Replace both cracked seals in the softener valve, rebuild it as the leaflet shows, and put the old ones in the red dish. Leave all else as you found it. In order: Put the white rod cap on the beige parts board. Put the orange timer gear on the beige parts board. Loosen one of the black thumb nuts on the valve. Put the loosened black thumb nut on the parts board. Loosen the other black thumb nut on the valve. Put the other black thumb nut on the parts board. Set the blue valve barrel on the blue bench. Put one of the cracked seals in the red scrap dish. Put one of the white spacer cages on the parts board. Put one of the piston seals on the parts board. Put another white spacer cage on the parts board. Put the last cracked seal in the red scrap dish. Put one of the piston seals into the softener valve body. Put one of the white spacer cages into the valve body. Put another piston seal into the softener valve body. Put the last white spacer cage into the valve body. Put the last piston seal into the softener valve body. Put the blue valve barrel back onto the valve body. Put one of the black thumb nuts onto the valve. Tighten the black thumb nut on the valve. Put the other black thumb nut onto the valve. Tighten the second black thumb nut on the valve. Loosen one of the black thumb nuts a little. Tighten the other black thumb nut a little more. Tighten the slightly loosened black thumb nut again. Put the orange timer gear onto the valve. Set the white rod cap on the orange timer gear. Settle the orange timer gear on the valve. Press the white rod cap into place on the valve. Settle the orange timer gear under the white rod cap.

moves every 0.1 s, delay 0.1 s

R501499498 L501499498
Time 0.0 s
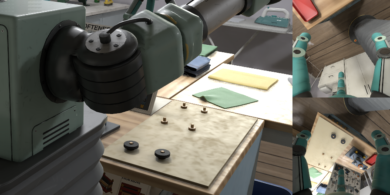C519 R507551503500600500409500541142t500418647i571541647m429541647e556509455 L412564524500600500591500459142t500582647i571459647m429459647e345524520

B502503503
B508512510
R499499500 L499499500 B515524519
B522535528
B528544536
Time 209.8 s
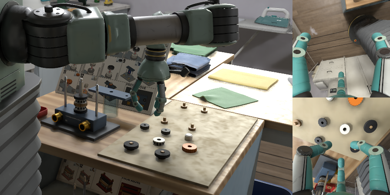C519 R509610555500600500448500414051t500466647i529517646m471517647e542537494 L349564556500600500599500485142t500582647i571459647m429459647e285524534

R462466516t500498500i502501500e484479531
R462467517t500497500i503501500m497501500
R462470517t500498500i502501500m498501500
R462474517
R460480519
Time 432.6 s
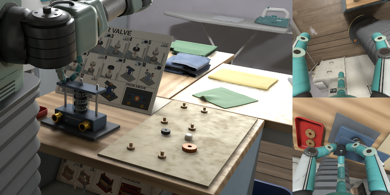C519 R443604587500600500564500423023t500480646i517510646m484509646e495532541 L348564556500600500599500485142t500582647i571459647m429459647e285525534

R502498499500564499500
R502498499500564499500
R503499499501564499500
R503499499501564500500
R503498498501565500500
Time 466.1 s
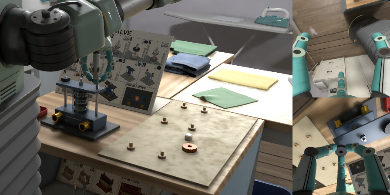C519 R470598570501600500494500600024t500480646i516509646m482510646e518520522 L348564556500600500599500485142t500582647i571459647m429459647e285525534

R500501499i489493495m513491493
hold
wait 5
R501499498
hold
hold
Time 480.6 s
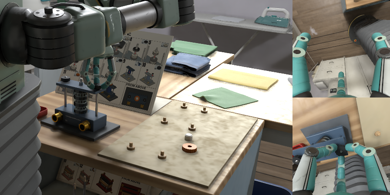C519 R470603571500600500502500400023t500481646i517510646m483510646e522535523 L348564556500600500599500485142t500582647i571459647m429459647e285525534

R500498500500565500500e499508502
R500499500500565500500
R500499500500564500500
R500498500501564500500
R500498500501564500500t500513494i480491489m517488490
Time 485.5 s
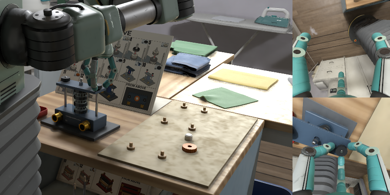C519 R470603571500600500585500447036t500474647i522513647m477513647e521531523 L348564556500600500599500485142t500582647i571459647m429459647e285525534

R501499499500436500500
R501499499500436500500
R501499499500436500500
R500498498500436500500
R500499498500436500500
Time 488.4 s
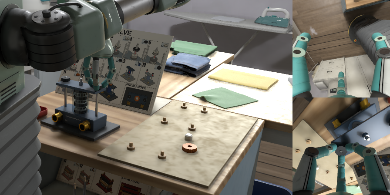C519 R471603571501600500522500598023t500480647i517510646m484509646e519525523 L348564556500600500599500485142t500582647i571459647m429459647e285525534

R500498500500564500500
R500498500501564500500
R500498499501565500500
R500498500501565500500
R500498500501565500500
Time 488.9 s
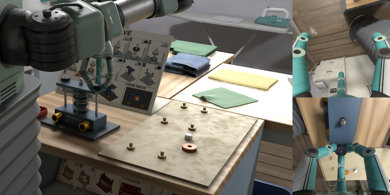C519 R471603570501600500594499535023t500480647i517510646m484510646e520528523 L348564556500600500599500485142t500582647i571459647m429459647e285525534

R500498500501564500500
R500498500501564500500
R500499500501564500500
R500499500501565500500m517487490
R500498500501565500500m516485489e500506502
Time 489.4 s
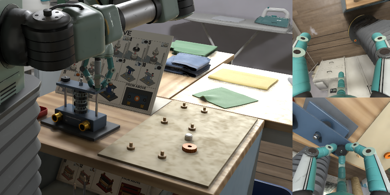C519 R470604570500600500580500440023t500480646i518508646m485512646e521532523 L348564556500600500599500485142t500582647i571459647m429459647e285525534

R500498500500565500500
R500498500500564500500
R500498500501564500500i481492490m515483489
R500498500501564500500
R500498500501565500500i480493490m514482489
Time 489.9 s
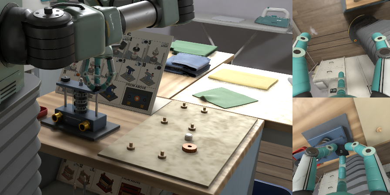C519 R470604571500600500492500400023t500480646i518508646m485512646e522536523 L348564556500600500599500485142t500582647i571459647m429459647e285525534

R500498500501565500500
R500498500500565500500i479494489m513481489
R500498500500565500500
R500498500500562500500
R500498500501550500500i478495489m512480489
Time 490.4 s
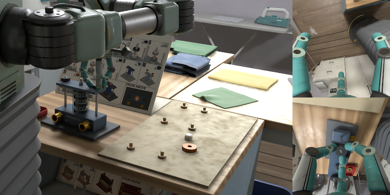C519 R470604571500600500412500453023t500480646i518507646m485512646e522541523 L348564556500600500599500485142t500582647i571459647m429459647e285525534

R501498499501536500500
R501498500501526500500i478497489m512479489
R500499499500499500500
Ri477498489m511478489
hold
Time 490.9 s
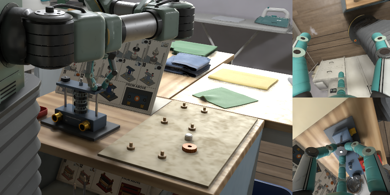C519 R470604571500600500401500488023t500480646i518507646m485512646e522543523 L348564556500600500599500485142t500582647i571459647m429459647e285525534

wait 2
Rt501514494i483494491m514483490
Rt500506498i491499497m506493497
Rt500499500i500501500m499500500
Rt500498500i501501500m498500500
Rt500497500i501502500m497500500
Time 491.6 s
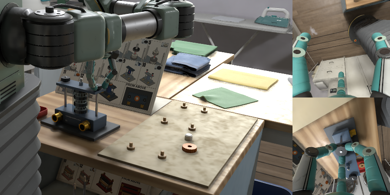C519 R470604571500600500401500484026t500479647i519509646m484512647e522543523 L348564556500600500599500485142t500582647i571459647m429459647e285525534

Rt500497500i502502500m496501500
Rt500494500i505504500m494503500
Ri505505500m495502500
Ri503503500m496501500
hold
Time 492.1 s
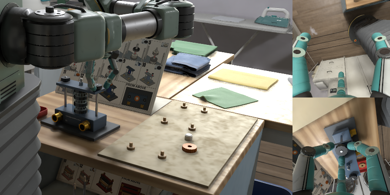C519 R470604571500600500401500484038t500472647i524513646m478514646e522543523 L348564556500600500599500485142t500582647i571459647m429459647e285525534

hold
hold
R500492498
R500485499500501500500
R498477500
R495476502500502500500
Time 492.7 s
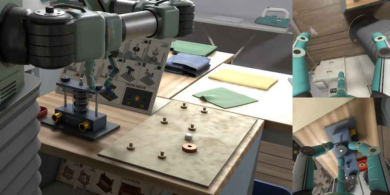C519 R470601571500600500401500485041t500471647i525514646m476514647e522540523 L348564556500600500599500485142t500582647i571459647m429459647e285525534

R488480507500503500500
R481488511500504500500
R476494515500505500500
R474497517500505500500
R473498518500505500500
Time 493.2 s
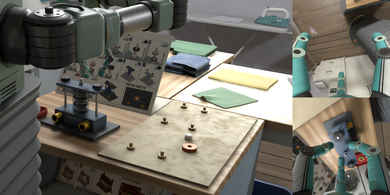C519 R463594575500600500400500490041t500471647i525514646m476514647e515537529 L348564556500600500599500485142t500582647i571459647m429459647e285525534

R472498518500504500500
R472499518501504500500
R473499518501505501500
R474500518501505501500
R475501517500505500500
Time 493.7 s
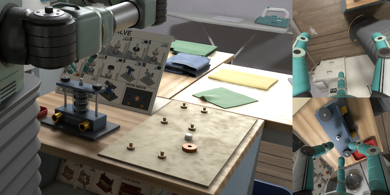C519 R451594582500600500400500497041t500471647i525514646m476514647e505537536 L348564556500600500599500485142t500582647i571459647m429459647e285525534

R481506513500504500500
R488510507500503500500
R495513502501502500500
R499511499501502500500
R501507498
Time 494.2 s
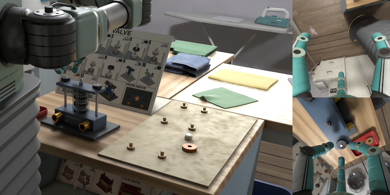C519 R443598588500600500400500503041t500471647i525514646m476514647e496541541 L348564556500600500599500485142t500582647i571459647m429459647e285525534

hold
hold
hold
R501501499t500501500
R501504499i499500500m501499500
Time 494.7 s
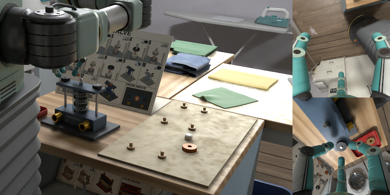C519 R443600588500600500400500504041t500471647i525514646m476514647e496541541 L348564556500600500599500485142t500582647i571459647m429459647e285525534

R502507498t500505498i495497498m505497498
R502509498t500501500i499500500m501499500
R502507498
R501505498m498501501
Rt500499500
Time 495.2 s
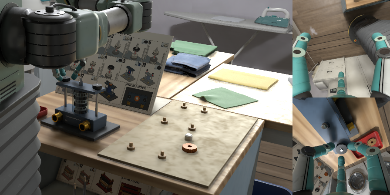C519 R443603588500600500400500504037t500473647i523513646m477513646e496544541 L348564556500600500599500485142t500582647i571459647m429459647e285525534

hold
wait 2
Rt500505500i496498500m504498500
hold
Rt500505500i496498500m504497500
Rt500505500i496498500m504497500
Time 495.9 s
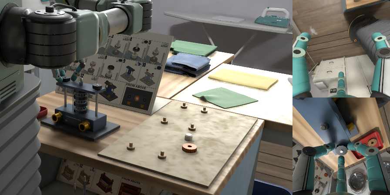C519 R443604588500600500400500504031t500477646i520512646m480512647e496544541 L348564556500600500599500485142t500582647i571459647m429459647e285525534

Rt500505500i496497500m504497500
Rt500499500i501500500m505498500
Rt500502499i498498499m502499499
Rt500510495i488493494m511494494
Rt500517492i480488489m518490489
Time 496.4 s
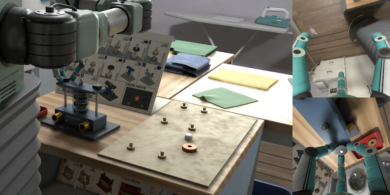C519 R443604588500600500400500504025t500479647i519511647m483509646e496544541 L348564556500600500599500485142t500582647i571459647m429459647e285525534

Rt500517492i480488489
Rt500516493i481489490
Rm518490490
R500498499500492500500
R500498499500479500500
R500498499500463500500
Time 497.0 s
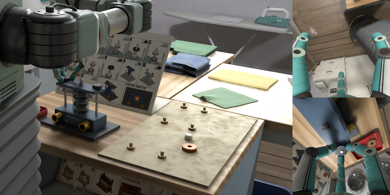C519 R443604588500600500400500494024t500480646i518512646m483508646e496543541 L348564556500600500599500485142t500582647i571459647m429459647e285525534

R500498498500449501500t500516493i481487489m520491489
R501498498500440501500t500515493i483485490m519493490
R501498498500436500500i485483490m519495490
R501498498501435500500t500516492i486479489m522497489
R500498498501435500500t500517491i486476487m525497487
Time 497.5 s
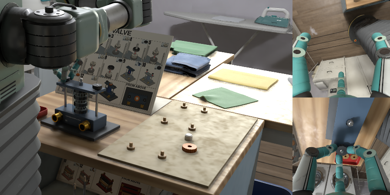C519 R443604588500600500441500419022t500481646i513516646m482504645e496539541 L348564556500600500599500485142t500582647i571459647m429459647e285525534

R501498498500435500500t500520490i483474485m527496485
R501498499500435500500i482474483m528495484
R502498499500435500500
R503498499500435500500i480475483m526494485
R503497500501435500500
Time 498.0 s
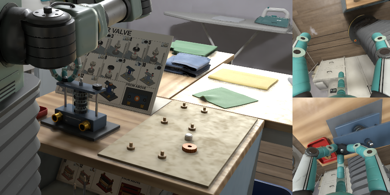C519 R442604587500600499537499407022t500481646i517513646m485507645e495534541 L348564556500600500599500485142t500582647i571459647m429459647e285525534

R503498501501435500500
R503498501501435501500
R502498502500435500500i479475483m526493485
R502498502500435500500
R502498503501436500500
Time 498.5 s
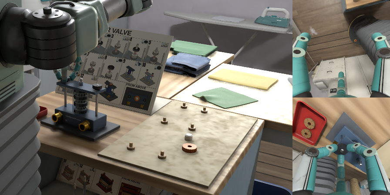C519 R443604586500600499598499482022t500481646i517513646m485508645e494530541 L348564556500600500599500485142t500582647i571459647m429459647e285525534

R501498503501435501500
R501498503501435501500i479474482m526494485
R500498503501435500500
R499498503501435500500
R498497502501435500500t500521489m525494486
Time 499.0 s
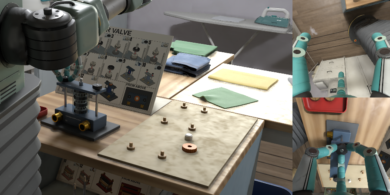C519 R444604587500600500568500574022t500481646i518511646m486508645e494528540 L349564556500600500599500485142t500582647i571459647m429459647e285525534

R498497502500435500500
R497497501500441500500
R497498500500452500500m522493487
R496498499501467501500
hold
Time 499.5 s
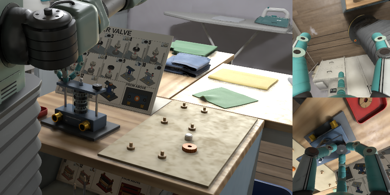C519 R444604588500600500492500600022t500480646i520509646m488509645e493526540 L349564556500600500599500485142t500582647i571459647m429459647e285525534

R496498498500493500500i476478482m520492488
hold
hold
Rm519491489
R499498498
hold
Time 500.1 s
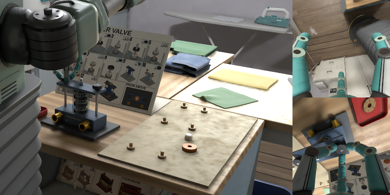C519 R444604588500600500485500599022t500480646i520510646m488509645e493526540 L348564556500600500599500485142t500582647i571459647m429459647e285525534

hold
hold
R500499498500500500500t501522489i475479482m518491489
hold
hold
Rt501522489m517491490
R500499498500500500500
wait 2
Rt501522488m516491490
Rt501518491i478484486m513492492
Rt500507497i491493496m505497497
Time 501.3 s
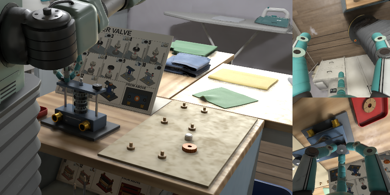C519 R444604588500600500485500599022t500480646i520510646m488508645e493526540 L348564556500600500599500485142t500582647i571459647m429459647e285525534

Rt500499500i501500500m500501500
Rt500498500i502500500m499501500
R501499499t500497500i503500500m498501500
Rt500496500i503501500m497502500
Rt500494500i505503500m490505500
Ri502503500m491504501
